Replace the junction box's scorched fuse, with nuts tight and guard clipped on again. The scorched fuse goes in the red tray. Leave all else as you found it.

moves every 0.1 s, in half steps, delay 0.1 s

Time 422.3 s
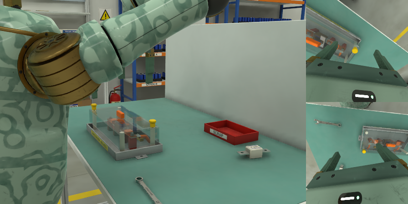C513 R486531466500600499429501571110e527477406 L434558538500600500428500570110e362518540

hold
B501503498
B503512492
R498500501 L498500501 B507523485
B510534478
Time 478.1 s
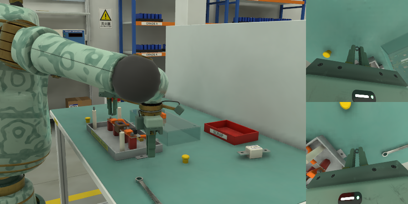C513 R499589461500600501521501402013e492519390 L452590579500600500595500470012e385539602

R498518499 L496518499
R498506499
hold
L500500500
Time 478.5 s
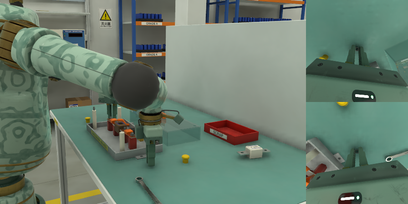C513 R498595461500600502521501402013e492522390 L452595579500600500595500470012e384541601

hold
R500500500500502500514 L501498498500500500515
R500500500500502500510 L501498498500500500510
hold
L498500499
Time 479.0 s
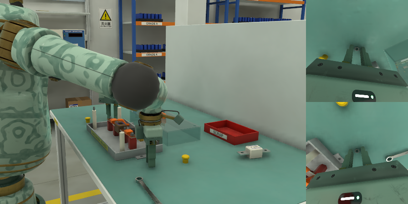C513 R499595461500600502520501402023e492522390 L452595579500600500595500470022e384541601

R498494499 L498496499
R498474499 L499474502
R500450500 L499448502
R500420500 L499418498500502500500
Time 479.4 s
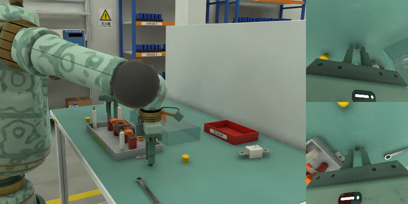C513 R498591461500600502520502402023e492521390 L452591579500600500595500470022e384540602

R498398501500506500500 L501396490500506500500
R490400516500530500500 L506396470500528500500
R483414533498554501503 L509414449499552502503
R478446544499574502500 L515448425499572502500e558490484
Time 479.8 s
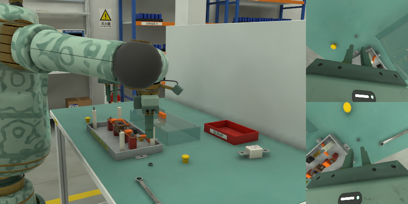C513 R496568464501600502498502400024e494510392 L453568573500600500587500450024e391527605

R472478551499586502500 L519478410499588502497
R470494552499590502496 L521494404499594502500
R471496555499592502500 L520498406498592499500
R471496555500592500500 L520498406498592499500
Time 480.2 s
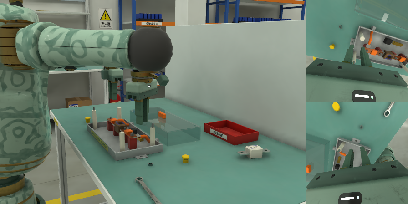C513 R491566474501600501443501418022e498506401 L458565556499600500543500410021e402529600

R469498554500592500500 L518500406500592500500
R472500553502590501500 L520500406500592500500e563506448
R475506549502588501500 L519502410498588499500e557504449
R477522540500570500500 L514518429499568498500e537520454
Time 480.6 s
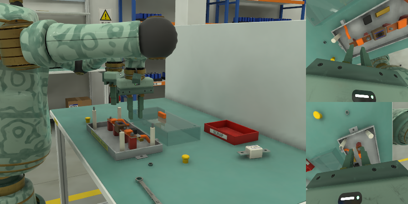C513 R485566486501600500403501474022e502500415 L463565535499600501473500404021e417532589

R482536528500548500500 L510538453499544498500e517532465
R490540516502526501500 L506542479498522499500
R497534505 L502538494
R500522500 L498524499
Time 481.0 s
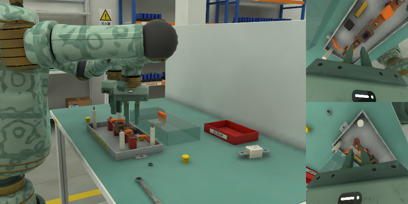C513 R482574492501600500400501506022e503503424 L465574526499600500446500416021e421539580

R500510500 L498512501
L498506501
R498500499 L498502499500500500500
hold
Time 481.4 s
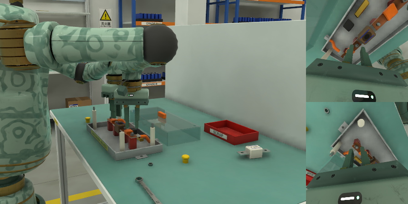C513 R482576492501600500400501505022e503504424 L465576527499600500446500416021e420541580

L500498500
hold
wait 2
R500510500 L498508499
R501520498 L498518499
